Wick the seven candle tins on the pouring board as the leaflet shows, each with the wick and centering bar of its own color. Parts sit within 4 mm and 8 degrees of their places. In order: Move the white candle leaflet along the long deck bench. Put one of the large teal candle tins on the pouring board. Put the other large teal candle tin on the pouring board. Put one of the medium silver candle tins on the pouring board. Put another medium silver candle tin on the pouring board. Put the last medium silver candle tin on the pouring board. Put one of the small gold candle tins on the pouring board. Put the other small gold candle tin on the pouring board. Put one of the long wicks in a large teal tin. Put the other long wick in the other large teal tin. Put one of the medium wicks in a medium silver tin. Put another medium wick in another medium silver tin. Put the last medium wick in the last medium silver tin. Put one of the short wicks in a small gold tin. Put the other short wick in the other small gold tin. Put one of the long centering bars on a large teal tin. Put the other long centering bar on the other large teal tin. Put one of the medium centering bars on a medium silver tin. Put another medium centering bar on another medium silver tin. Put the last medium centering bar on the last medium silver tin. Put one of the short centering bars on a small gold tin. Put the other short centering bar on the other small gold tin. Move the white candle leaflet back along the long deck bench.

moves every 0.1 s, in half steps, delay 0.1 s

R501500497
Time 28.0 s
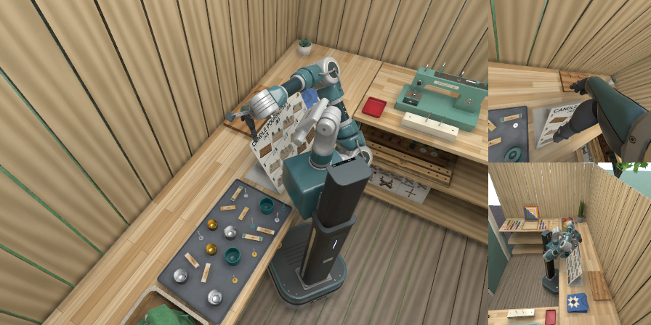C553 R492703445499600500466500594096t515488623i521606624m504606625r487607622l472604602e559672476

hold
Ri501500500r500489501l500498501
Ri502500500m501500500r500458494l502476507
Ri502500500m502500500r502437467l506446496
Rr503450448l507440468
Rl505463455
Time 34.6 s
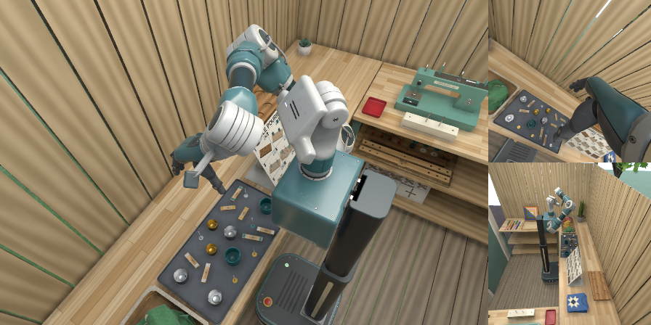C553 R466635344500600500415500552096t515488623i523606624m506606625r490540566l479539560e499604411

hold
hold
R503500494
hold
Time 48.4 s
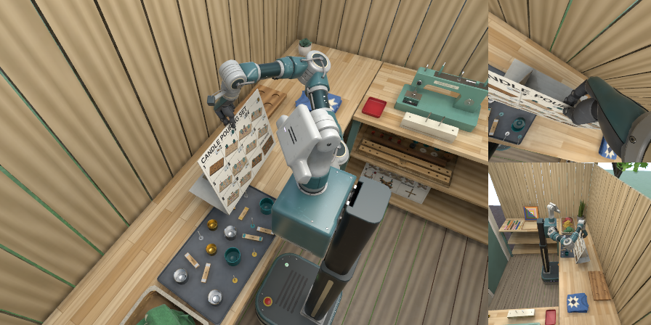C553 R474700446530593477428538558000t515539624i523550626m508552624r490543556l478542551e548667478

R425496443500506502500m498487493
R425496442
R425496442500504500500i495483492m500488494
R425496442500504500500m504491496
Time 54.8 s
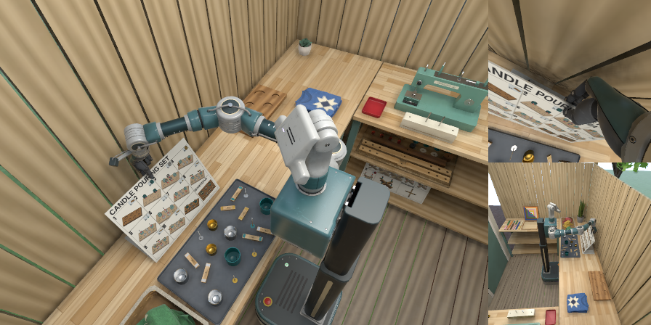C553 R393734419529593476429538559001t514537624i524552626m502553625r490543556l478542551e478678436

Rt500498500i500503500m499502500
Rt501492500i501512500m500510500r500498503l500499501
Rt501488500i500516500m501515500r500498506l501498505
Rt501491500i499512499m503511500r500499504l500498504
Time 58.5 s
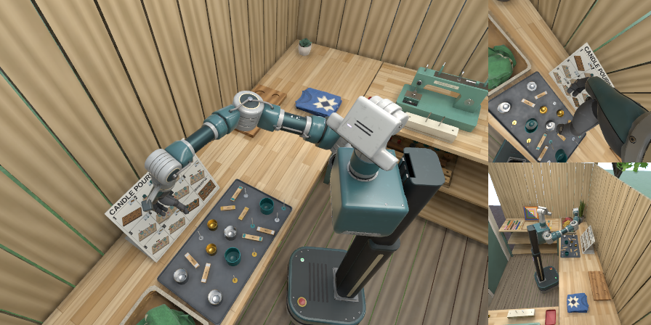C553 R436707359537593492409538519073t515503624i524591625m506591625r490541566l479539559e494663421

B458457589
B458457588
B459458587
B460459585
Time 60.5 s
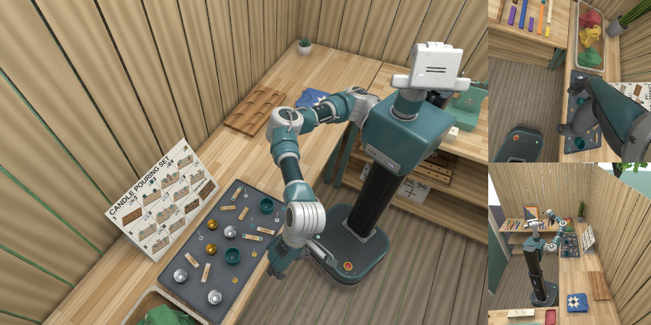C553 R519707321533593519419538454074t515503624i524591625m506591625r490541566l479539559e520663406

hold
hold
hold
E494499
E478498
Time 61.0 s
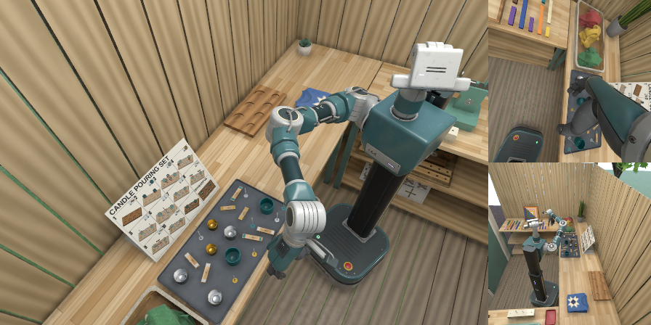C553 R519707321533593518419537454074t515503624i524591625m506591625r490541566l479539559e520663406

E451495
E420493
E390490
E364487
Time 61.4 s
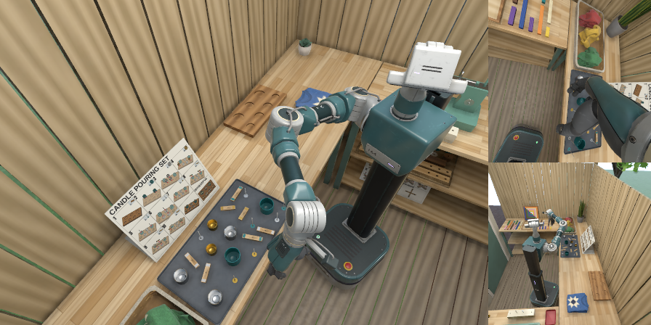C553 R519707321533593518419537454074t515503624i524591625m506591625r490541566l479539559e520663406

E344485
E331484
E325483
E328484
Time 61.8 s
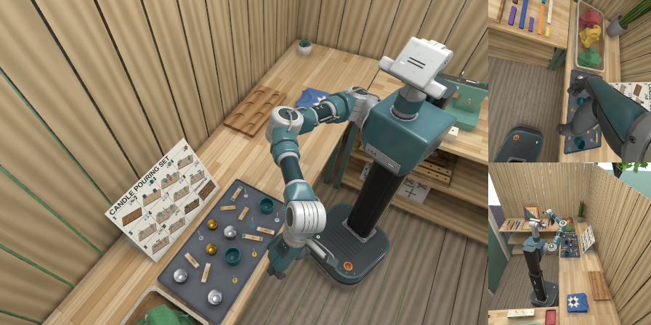C553 R519707321533593518419537454074t515503624i524591625m506591625r490541566l479539559e520663406

E338485
E355486
E379488
E408491
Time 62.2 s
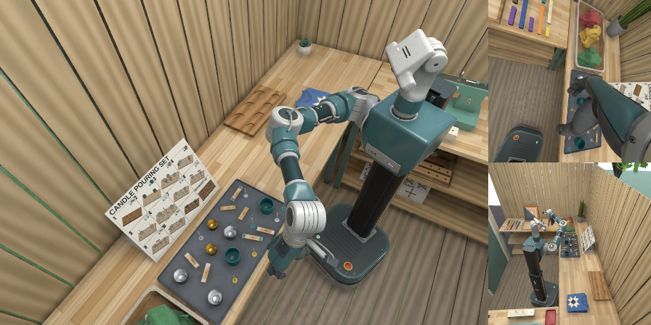C553 R519707321533593518419537454074t515503624i524591625m506591625r490541566l479539559e520663406

E441495
hold
hold
hold
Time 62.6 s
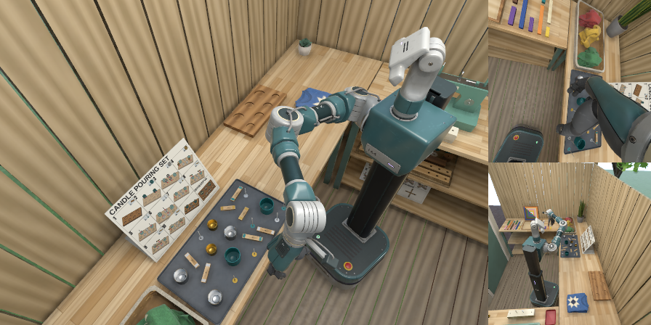C553 R519707321533593518419537454074t515503624i524591625m506591625r490541566l479539559e520663406

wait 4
R504500500
R507502497499500498500
R510506494495502493500
R514512488493504488500
R517516484491506484500
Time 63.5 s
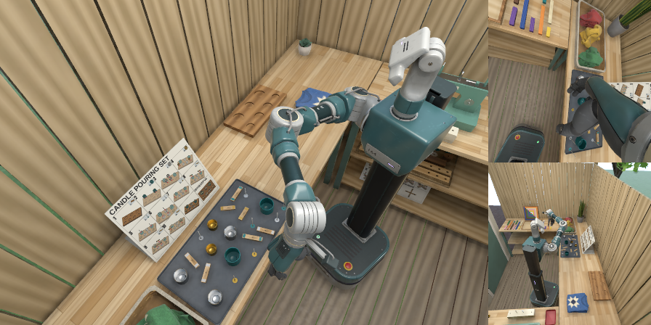C553 R520708320534592517420538454074t515503624i524591625m506591625r490541566l479539559e520664406

R522518478488508481500
R526520474486510475500e490544497
R530524473484512470500
R531526470481516464500
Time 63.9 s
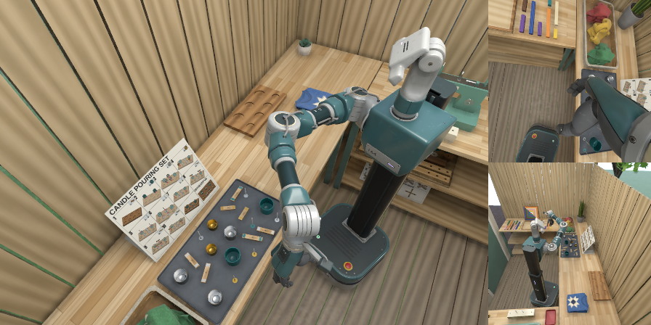C553 R525712315550587506424547455074t515503624i524591625m506591625r490541566l479539559e517672406

R532524468482520460500
R531522464480524456500e491568499
R528518463481526452500e493574503
R520518464480530445500e493580505
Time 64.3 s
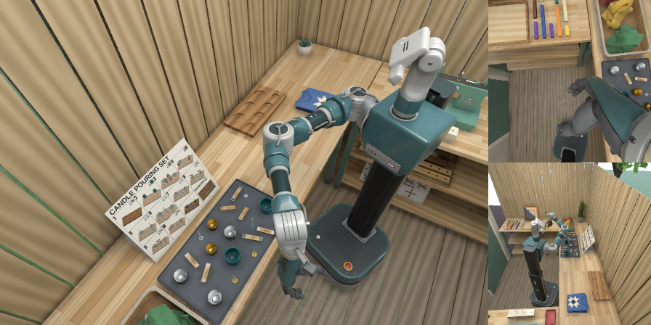C553 R530715308569572490432560458074t515503624i524591625m506591625r490541566l479539559e516680406

R512514465481536441500e496586510
R502514467483540436500e499590513
R493508466483544429500e503590518
R490500463483550419500e509596518
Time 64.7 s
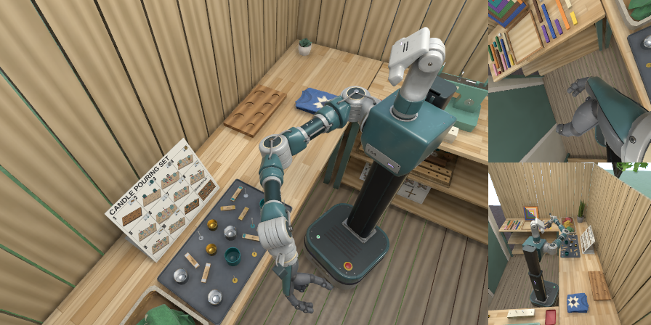C553 R533717300585537464450578463074t515503624i524591625m506591625r490541566l479539559e514697408

R493482460486554406500e519596514
R499460460490554399500e525586507
R502440462492548393500e529574501
R503428469493540391500e532564498
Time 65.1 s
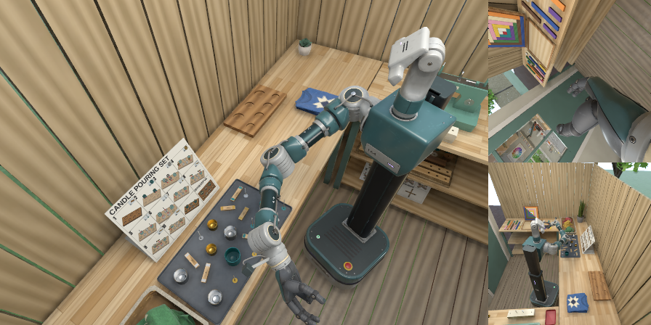C553 R530712291571481433492593465074t515503624i524591625m506591625r490541566l479539559e517715412

R495424476496532387500e535558495
R484426487496526383500e536556494
R473432498497520379500e541556494
R462442507495516375500e543554496
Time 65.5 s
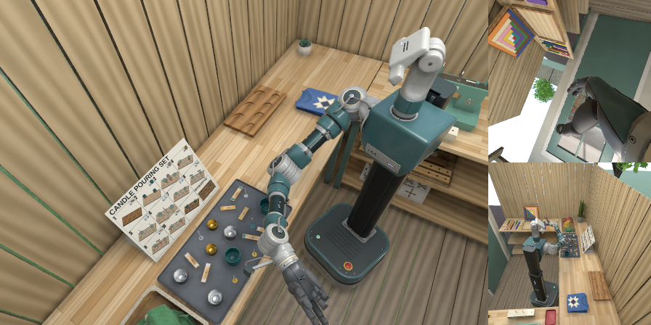C553 R526696285519441422552574457074t515503624i524591625m506591625r490541566l479539559e523727411

R450454516494510371500e546554497
R441470526490504366500e547554499
R434484533485500366500e549552500
R430498541481496366500e554550500
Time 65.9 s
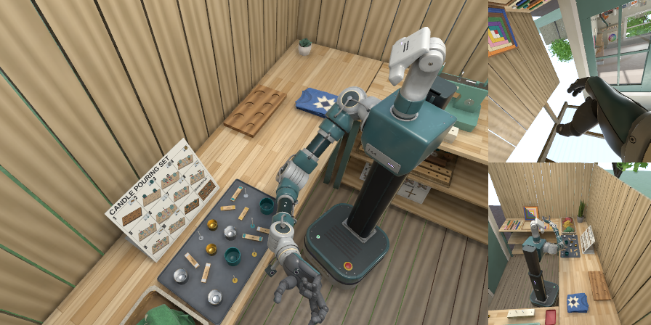C553 R513688288459449425586505449074t515503624i524591625m506591625r490541566l479539559e531738411

R428512546474494366500e556550499
R426526553470492366500e558548500
R428538557464492368500
R431548564460494372500
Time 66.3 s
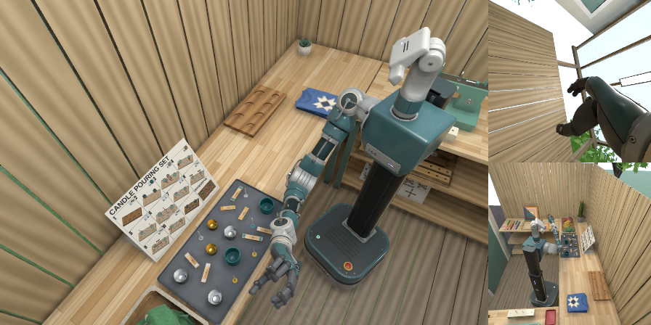C553 R497692297432492427553426458074t515503624i524591625m506591625r490541566l479539559e541747413

R434560567454496374500e564540503
R434572572450502376500e562536503
R433588576451510377500e557530503
R433604576462518388500e545522504
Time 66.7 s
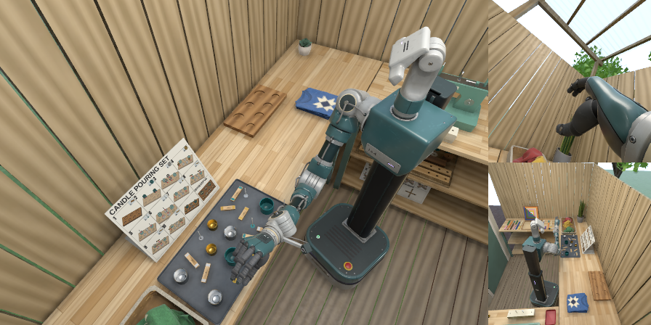C553 R483706311444527422472405488074t515503624i524591625m506591625r490541566l479539559e552755415

R442608564483526408500e524512501
R450602548507528431500e500498496
R460590535528524450500e484488491
R468580532542518464500e471482492
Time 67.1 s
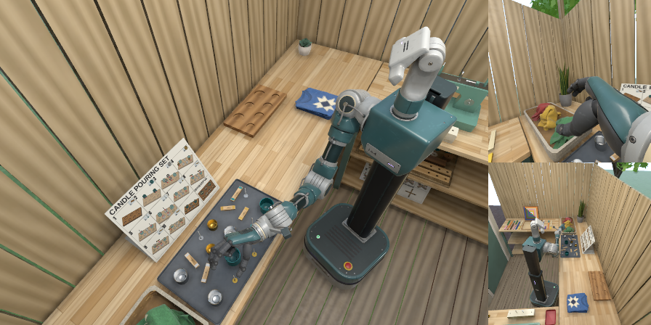C553 R470728325456548424419443510074t515503624i524591625m506591625r490541566l479539559e557759416

R477570535546514471500e467482492
R483564539547512473500e465480494
R490556540545510473500e467480494
R497550542543508472500e469480493
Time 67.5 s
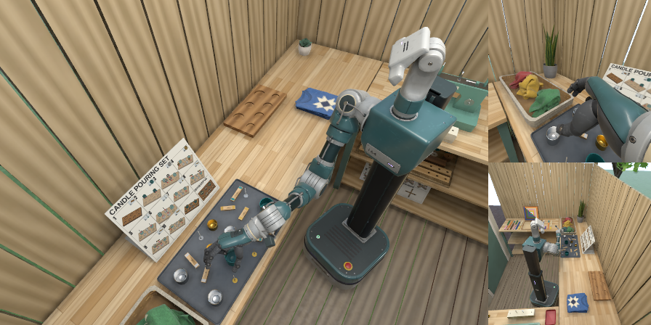C553 R465745333464577447408461507074t515503624i524591625m506591625r490541566l479539559e552756415

R502542542539506474500e472480494
R504536542535506475500e473480496
R507530540532506477500e475482497
R510524537528504478500e479484496
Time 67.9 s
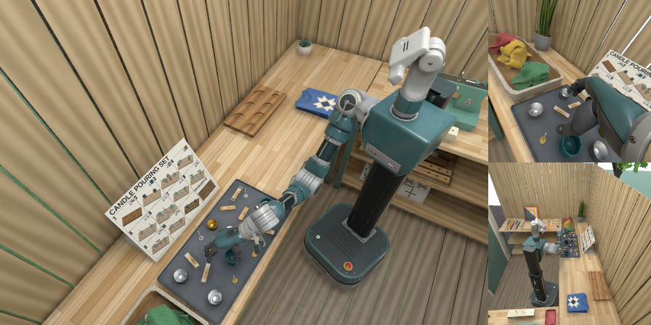C553 R464755343478593472403478503074t515503624i524591625m506591625r490541566l479539559e546752415

R511518534526502479500e481486495
R513514532523502482500e483486496
R513510527520502486500e484488498
R511506522514502488500
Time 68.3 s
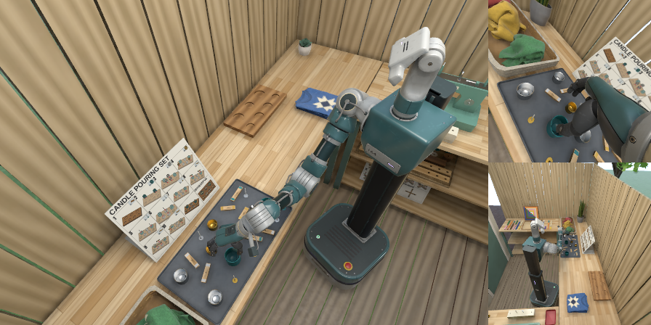C553 R467760351491599490400492503074t515503624i524591625m506591625r490541566l479539559e543750414

R509506518511500489500
R507502512508500493500
R507500508507500495500
hold
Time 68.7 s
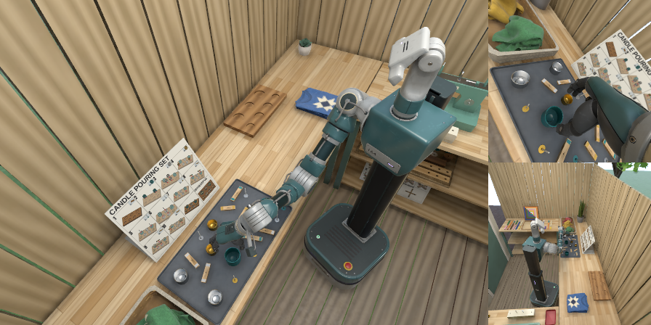C553 R469761355499600498400499503074t515503624i524591625m506591625r490541566l479539559e541749414

hold
R502500499
hold
hold
R503518503e491504516
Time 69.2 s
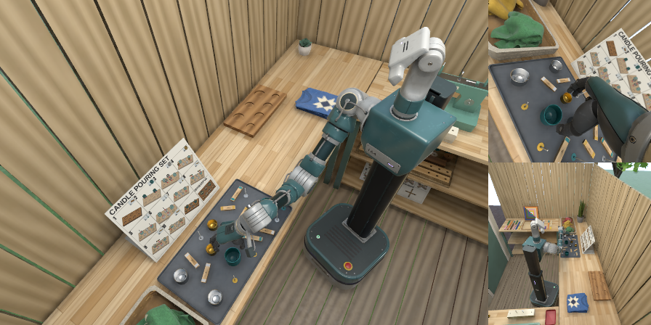C553 R469761355500600500400500503074t515503624i524591625m506591625r490541566l479539559e541748414

R503542507e487510533
R504572509e481514550
R503584507e478512554
R504580505e479508545
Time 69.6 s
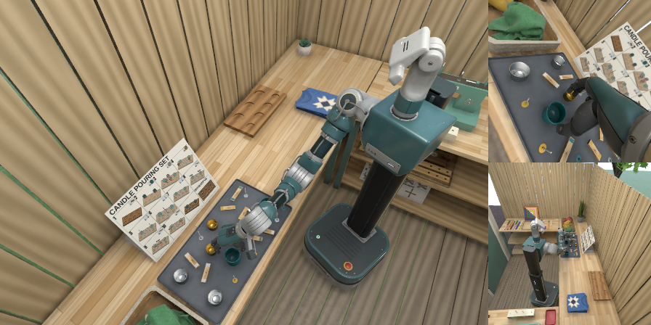C553 R469771357500600500400500503074t515503624i524591625m506591625r490541566l479539559e539750420

R503560503e483502533
R504542500e488498520
R504530500e492498512
R502516499e493498505
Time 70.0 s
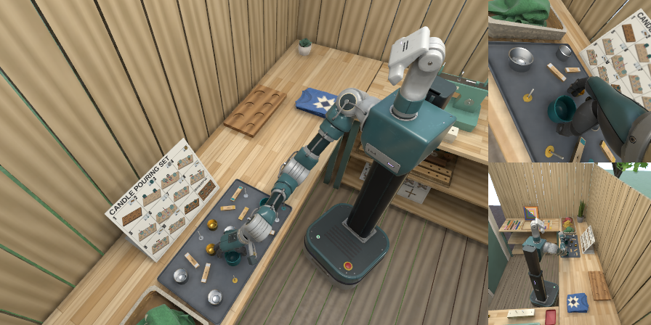C553 R469783357500600500400500503074t515503624i524591625m506591625r490541566l479539559e536751427

R502504499
hold
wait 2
Rt500506500i500494500m500495500
hold
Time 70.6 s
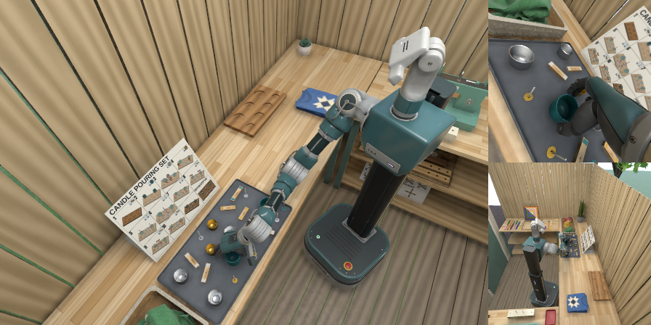C553 R469785357500600500400500503073t515503624i524591625m506591625r490541566l479539559e535751428

Rt500506500i500494500m500495500
Rt500505500i500494500m500495500
Rt500505500i500494500m500495500
Rt500505500i500495500m500495500
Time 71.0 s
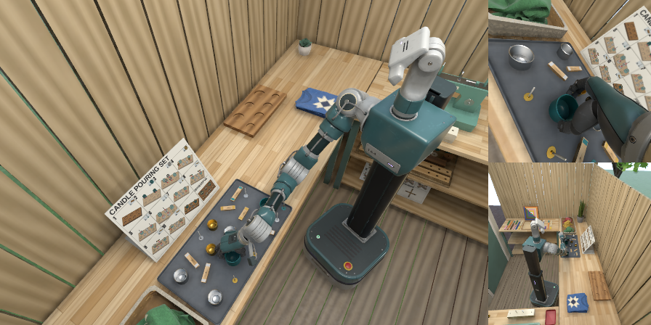C553 R469785357500600500400500503058t515510624i524583625m506584625r490541566l479539559e535751428

Rt500499500i499500500m500495500
Rt501501500i500499500m500499500
Rt501507500i500497500m500499500r500500499l500500499
Rt501511500i500495500m500498500r500500497l500500497
R502490499l501500497
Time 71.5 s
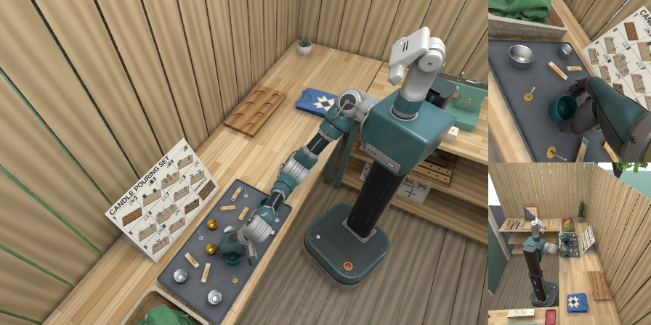C553 R469785357500600500400500503056t515510624i524581625m506581625r490541565l479539559e535751428

R502476499t500509499i499494500m500495499r500500497
R502458499r500500497l501501498
R503446501l500500498e474478504
R503452501m500496499r500500497l500500498e470476506
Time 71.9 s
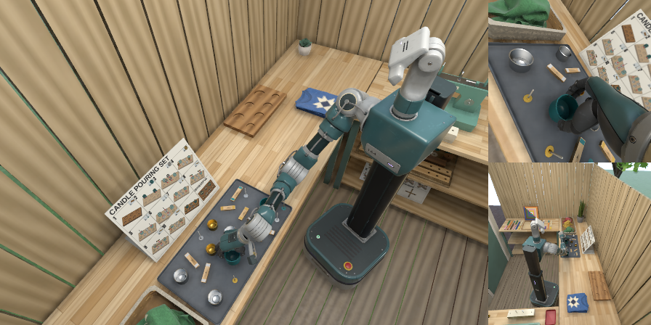C553 R469781357500600500400500503055t515511624i524581626m506581625r490541562l479540556e534750428

Ri500495499l500500498e480484504
Rr500501497l500501498
hold
hold
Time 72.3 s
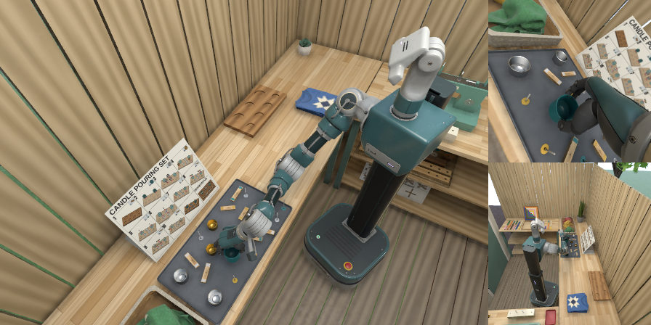C553 R469775357500600500400500503055t515511624i524580625m506581625r491541558l479540553e531747429

R505474507r499501498l500501498
R506450519
R509436550
R513444581
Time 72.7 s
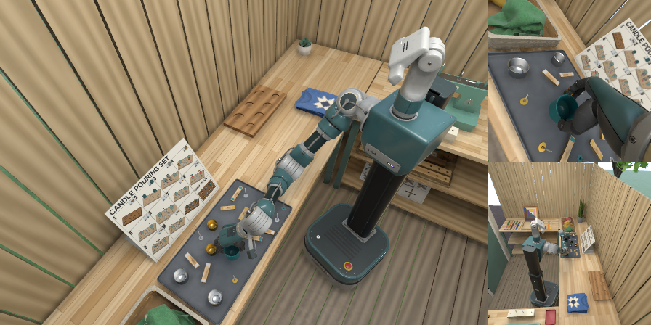C553 R470768360500600500400500503055t515511624i524581625m506581625r490542556l478541551e529747432

R516460605500502500500
R518476616500504500500
R520492619502506499500
R520498619503508501500e513516603
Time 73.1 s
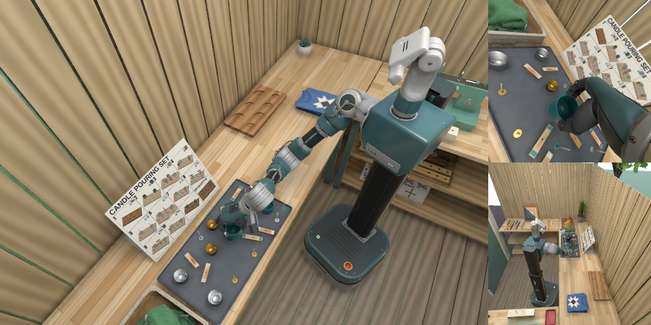C553 R472761378499600499400499504055t515511624i524581625m506581625r490542556l478541551e529750444

R520502619503508501500
R520504619501510502500
R520506619501510502500
R520506619501510504500
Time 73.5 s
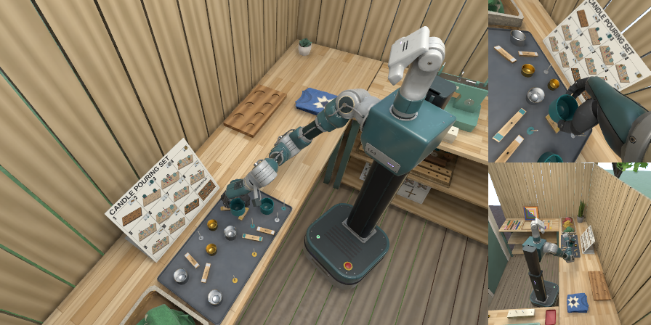C553 R476761402498600500401498510055t515511624i524581625m506581625r490542556l478541551e533753465

R520504619503510503500
R520504619503512501500
R520504619501512502500e554482603
R520504619501510502500
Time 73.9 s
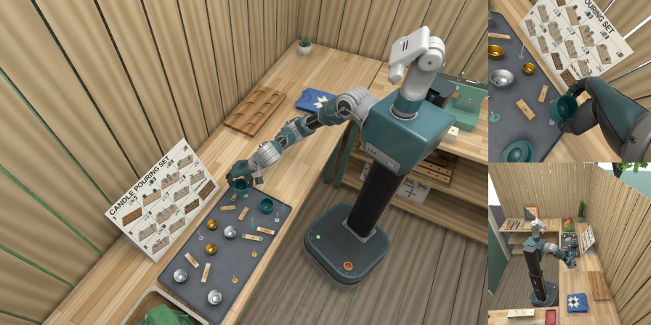C553 R479762426496600501402496517055t515511624i524581625m506581625r490542556l478541551e542753486

R520504619501510504500
R520504619503510503500
R521504618503510503500
R521502618501510502500
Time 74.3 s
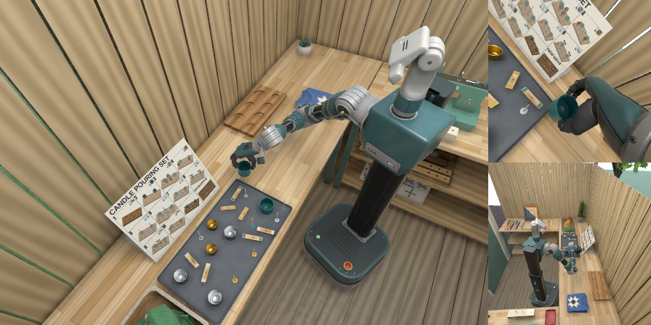C553 R483763450494600501403494523055t515511624i524581625m506581625r490542556l478541551e557749505

R522504620501512504500
R520504621501512504500
R520504619503510503500
R520504619503510503500
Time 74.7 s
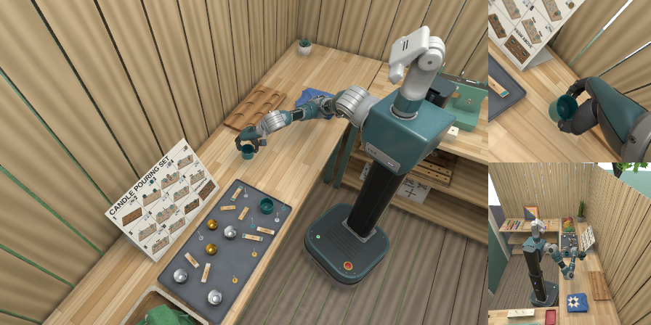C553 R487764474492600502405492530055t515511624i524581625m506581625r490542556l478541551e576747514

R521504617501510504500e579484516
R521504617501512504500e572482512
R521504617501510504500
R519504617501510504500
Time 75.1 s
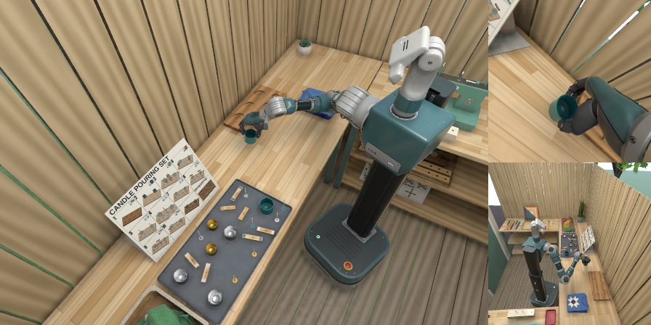C553 R490765498490599503407490536055t515511624i524581625m506581625r490542556l478541551e593744518

R521504617501510504500
R518504616501510504500
R520504615501510502500
R518504616503512501500e519494499
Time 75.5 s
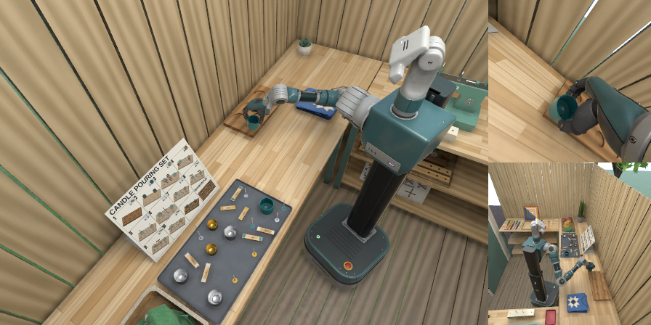C553 R494766522488599504410488542055t515511624i524581625m506581625r490542556l478541551e603740518

R521504617503512503500e509508490
R520504615501510504500e503504497
R520504615501508504500
R518504616501508504500
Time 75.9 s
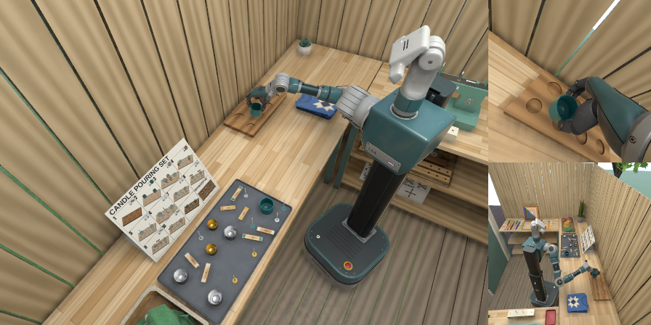C553 R498767546487599505414486549055t515511624i524581625m506581625r490542556l478541551e606740518

R518504616503508501500e481492512
R517502614503506501500e469500508
R517504614e465492514
R519506613501502502500
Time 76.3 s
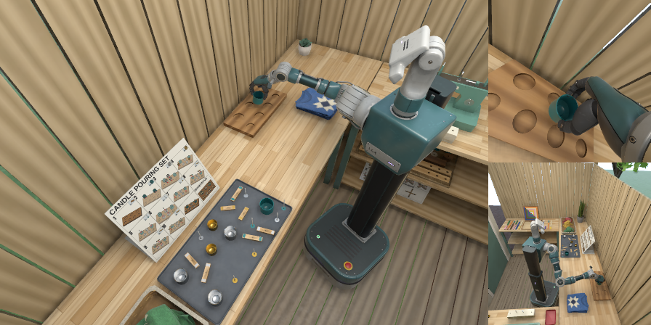C553 R501768570486599506416485553055t515511624i524581625m506581625r490542556l478541551e604738520

R518514605
R514522589
R509528559
R505528528
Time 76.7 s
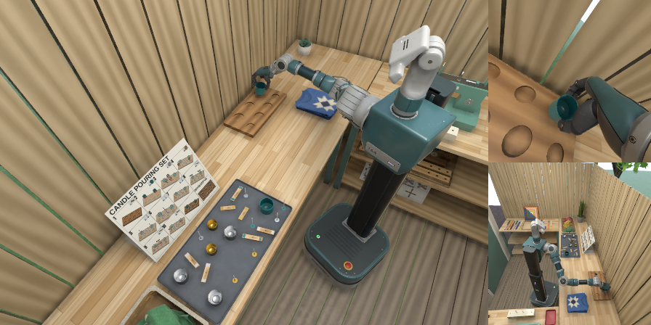C553 R505771592486599506417485553055t515511624i524581625m506581625r490542556l478541551e597733525

R502518506
hold
hold
hold
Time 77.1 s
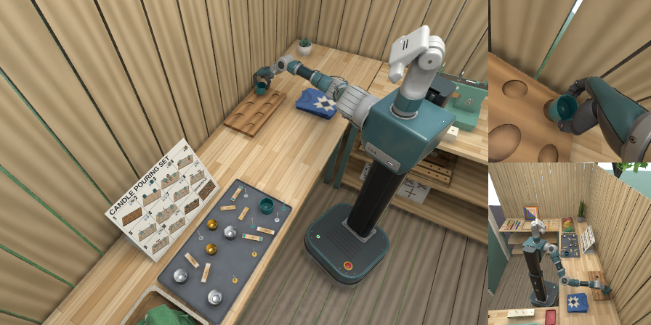C553 R505775596485599506417484554055t515511624i524581625m506581625r490542556l478541551e594733525

hold
hold
R499498496
R495498493
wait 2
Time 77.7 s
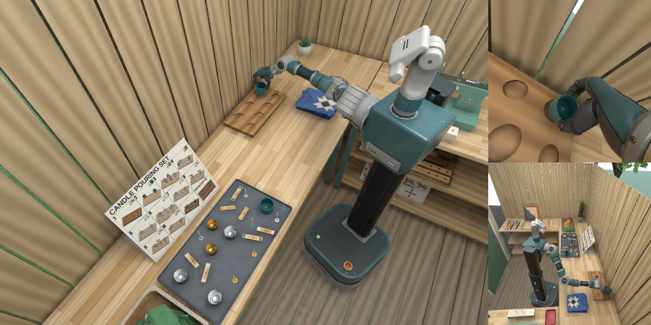C553 R505775596485599507417484554055t515511624i524581625m506581625r490542556l478541551e594733525

hold
R495506493503500503500
R492514490506500504500
R493518492504500505500
R498514494
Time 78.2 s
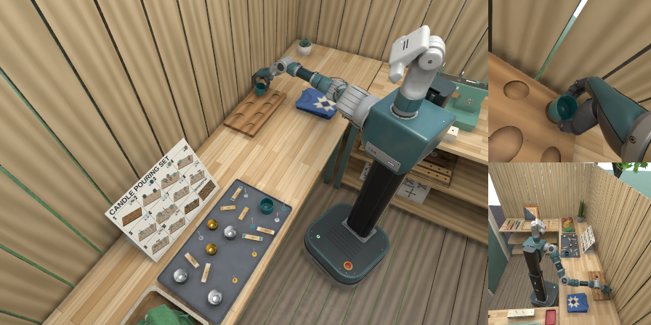C553 R504776595484598508417482553055t515511624i524581625m506581625r490542556l478541551e594735524

R503510497499500498500
R502506495498500494500
R499504498494500490500
R494504500489500483500
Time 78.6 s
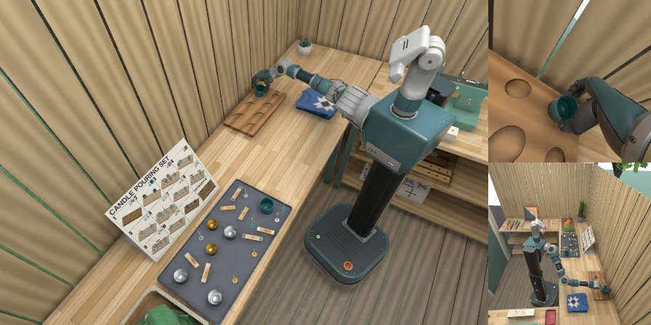C553 R504779595484598508417482553055t515511624i524581625m506581625r490542556l478541551e594736523

R489506504487500477500
R487506505487500477500
R493502503491500484500
R497500499i498495500m501496500r500501500
